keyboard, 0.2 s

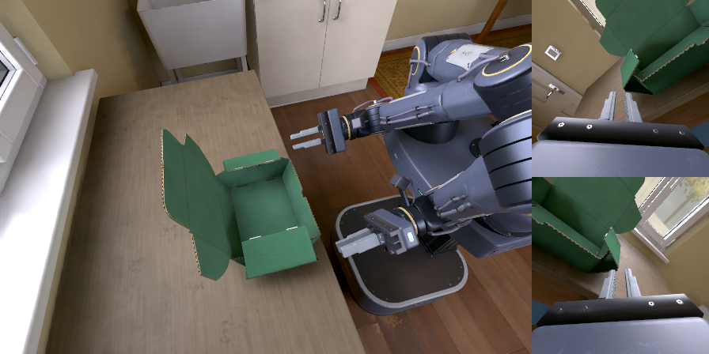R 54 530 501, -97 17 -16, -23 -70 68, 16. L 131 527 203, -93 17 -32, -11 72 69, 16. Base. Camera 612, -4 81 59, 100 5 0

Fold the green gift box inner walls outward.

R> f3 s4 i3 q2 j3 z3 L> a3 f3 w4 k4 e1 j1 z3
